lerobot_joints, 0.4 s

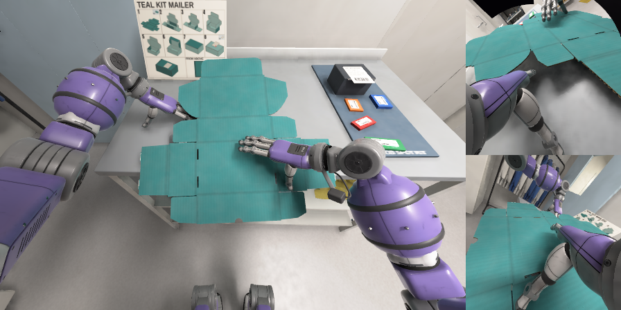R joints 32 31 -8 126 63 -70 -31, 424 -101 831, 15 26 -95, 48 82 30, 96, tips 29 -31 113, 27 143 96, 4 153 102, -18 145 97. L joints 84 26 -28 55 69 -93 -74, 603 226 824, -1 11 -99, -12 99 11, 96, tips 17 31 114, 27 -145 95, 5 -153 102, -18 -145 97. Torso joints 381. Base. Head 0 54. Camera 174 0 1250, 58 0 -81, 0 -100 0
{"right_j1.pos": 31.6, "right_j2.pos": 31.2, "right_j3.pos": -8.5, "right_j4.pos": 125.5, "right_j5.pos": 63.4, "right_j6.pos": -69.9, "right_j7.pos": -30.5, "right_grip.pos": 100, "right_thumb_x.pos": 28.8, "right_thumb_y.pos": -31.0, "right_thumb_z.pos": 112.9, "right_index_x.pos": 26.8, "right_index_y.pos": 143.2, "right_index_z.pos": 96.5, "right_middle_x.pos": 4.3, "right_middle_y.pos": 153.4, "right_middle_z.pos": 101.7, "right_ring_x.pos": -18.0, "right_ring_y.pos": 144.9, "right_ring_z.pos": 97.1, "left_j1.pos": 84.2, "left_j2.pos": 26.5, "left_j3.pos": -28.3, "left_j4.pos": 55.4, "left_j5.pos": 68.7, "left_j6.pos": -93.2, "left_j7.pos": -73.8, "left_grip.pos": 100, "left_thumb_x.pos": 16.9, "left_thumb_y.pos": 31.3, "left_thumb_z.pos": 113.6, "left_index_x.pos": 27.0, "left_index_y.pos": -145.1, "left_index_z.pos": 95.4, "left_middle_x.pos": 4.5, "left_middle_y.pos": -153.4, "left_middle_z.pos": 101.9, "left_ring_x.pos": -17.6, "left_ring_y.pos": -145.0, "left_ring_z.pos": 97.3, "t1.pos": 380.9, "forward.pos": 0.0, "left.pos": 0.0, "turn_left.pos": 0.0, "pan.pos": 0.0, "tilt.pos": 54.5}

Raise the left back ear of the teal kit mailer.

{"right_j1.pos": 32.9, "right_j2.pos": 31.2, "right_j3.pos": -9.9, "right_j4.pos": 125.6, "right_j5.pos": 61.4, "right_j6.pos": -71.4, "right_j7.pos": -28.8, "right_grip.pos": 100, "right_thumb_x.pos": 26.8, "right_thumb_y.pos": -30.2, "right_thumb_z.pos": 114.3, "right_index_x.pos": 26.8, "right_index_y.pos": 142.9, "right_index_z.pos": 97.1, "right_middle_x.pos": 4.3, "right_middle_y.pos": 153.1, "right_middle_z.pos": 102.1, "right_ring_x.pos": -18.1, "right_ring_y.pos": 144.8, "right_ring_z.pos": 97.2, "left_j1.pos": 84.9, "left_j2.pos": 22.0, "left_j3.pos": -29.9, "left_j4.pos": 55.8, "left_j5.pos": 67.0, "left_j6.pos": -92.1, "left_j7.pos": -70.7, "left_grip.pos": 100, "left_thumb_x.pos": 17.0, "left_thumb_y.pos": 31.3, "left_thumb_z.pos": 113.7, "left_index_x.pos": 26.9, "left_index_y.pos": -145.1, "left_index_z.pos": 95.6, "left_middle_x.pos": 4.6, "left_middle_y.pos": -152.7, "left_middle_z.pos": 102.8, "left_ring_x.pos": -17.3, "left_ring_y.pos": -144.2, "left_ring_z.pos": 98.1, "t1.pos": 380.9, "forward.pos": -0.1, "left.pos": -0.1, "turn_left.pos": 0.0, "pan.pos": 0.2, "tilt.pos": 54.4}
